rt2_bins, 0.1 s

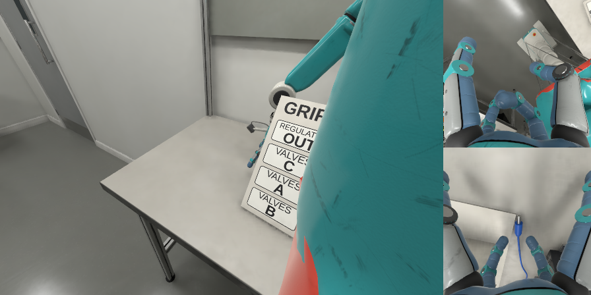R 220 -553 33, -11 7 -99, -61 -79 1, 109, tips 0 -95 109, 95 0 109, 0 28 123, -28 0 123. L 415 47 604, 0 0 -100, 0 -100 0, 50, tips 0 32 123, 73 0 123, 0 -32 123, 17 0 79. Base. Head -57 35. Camera 123 -74 412, 44 -69 -58, -84 -54 0

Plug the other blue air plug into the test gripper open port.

0 127 127 124 128 128 126 33 128 128 128 128 128 128 128 128 128 128 128 128 128 128 128 128 128 128 155 128 128 128 128 128 128 128 128 128 128 128 128 128 128 128 128 128
